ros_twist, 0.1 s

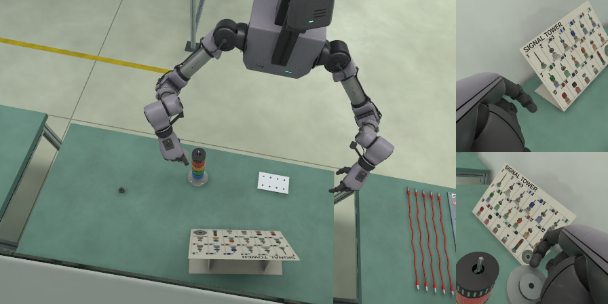R 489 -312 323, -11 16 -98, 86 50 -2, 31, tips 15 15 111, 24 77 112, 5 44 63, -12 43 57, -28 40 51. L 480 325 316, -8 -24 -97, -97 23 3, 48, tips 15 -3 124, 24 -90 126, 5 -43 74, -11 -40 66, -27 -38 59. Base. Camera 955 -165 1452, -42 3 -91, -15 98 10

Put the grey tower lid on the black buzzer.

right_twist: {linear: {x: 0.017, y: 0.067, z: 0.061}, angular: {x: 0.00, y: -0.01, z: 0.15}}
right_gripper: {position: 0.016}
right_thumb: {thumb_x: 0.000, thumb_y: 0.000, thumb_z: 0.000}
right_index: {index_x: 0.000, index_y: 0.000, index_z: 0.000}
right_middle: {middle_x: 0.000, middle_y: 0.000, middle_z: 0.000}
right_ring: {ring_x: 0.000, ring_y: 0.000, ring_z: 0.000}
right_little: {little_x: 0.000, little_y: 0.000, little_z: 0.000}
left_twist: {linear: {x: 0.000, y: 0.000, z: 0.000}, angular: {x: 0.00, y: 0.00, z: 0.00}}
left_gripper: {position: 0.048}
left_thumb: {thumb_x: 0.000, thumb_y: 0.000, thumb_z: 0.000}
left_index: {index_x: 0.000, index_y: 0.000, index_z: 0.000}
left_middle: {middle_x: 0.000, middle_y: 0.000, middle_z: 0.000}
left_ring: {ring_x: 0.000, ring_y: 0.000, ring_z: 0.000}
left_little: {little_x: 0.000, little_y: 0.000, little_z: 0.000}
cmd_vel: {linear: {x: 0.000, y: 0.000}, angular: {z: 0.00}}
